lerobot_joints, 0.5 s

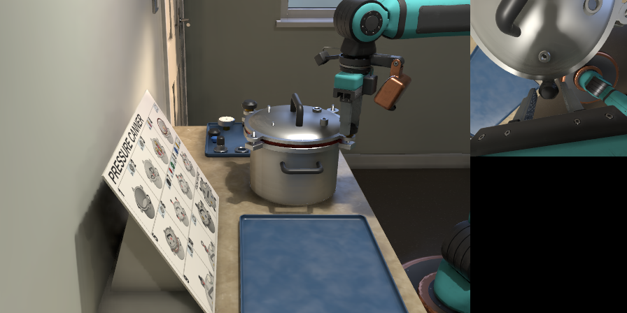R joints -12 -17 106 0 91 -131, 475 87 1050, 0 0 -100, -60 -80 0, 47. Camera 820 1115 1439, -9 -91 -40, -100 9 0
{"j1.pos": -11.9, "j2.pos": -16.6, "j3.pos": 105.9, "j4.pos": 0.0, "j5.pos": 90.5, "j6.pos": -131.4, "grip.pos": 43}

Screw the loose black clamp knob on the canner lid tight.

{"j1.pos": -11.9, "j2.pos": -16.6, "j3.pos": 105.9, "j4.pos": 0.1, "j5.pos": 90.5, "j6.pos": -133.9, "grip.pos": 6}
